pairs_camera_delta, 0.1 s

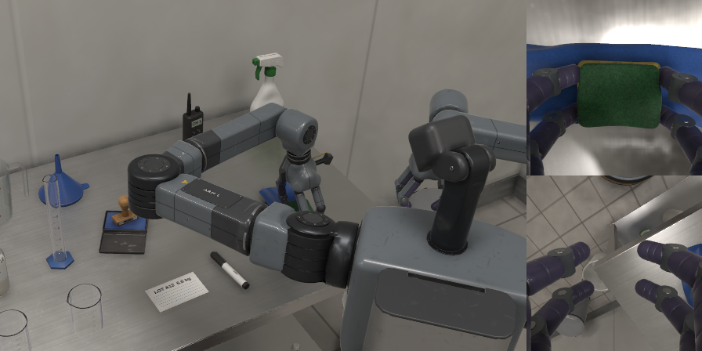R 366 79 1781, -7 79 60, -100 -4 -7, 45, tips 22 -32 176, 22 32 176, -22 32 175, -22 -32 176. L 96 91 2017, 6 75 66, 43 57 -69, 70, tips 22 49 176, 22 -40 176, -22 -42 176, -22 53 176. Camera 1332, 7 -79 -61

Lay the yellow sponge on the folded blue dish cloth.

R: position x=+0 y=+0 z=+0 grip=+1 thumb thumb_x=+0 thumb_y=+1 thumb_z=+0 index index_x=+0 index_y=+0 index_z=+0 middle middle_x=+0 middle_y=+1 middle_z=+0 ring ring_x=+0 ring_y=-1 ring_z=+0 | L: position x=-1 y=+2 z=+1 grip=-15 thumb thumb_x=+0 thumb_y=-4 thumb_z=+0 index index_x=+0 index_y=+4 index_z=+0 middle middle_x=+0 middle_y=+5 middle_z=+0 ring ring_x=+0 ring_y=-3 ring_z=+0
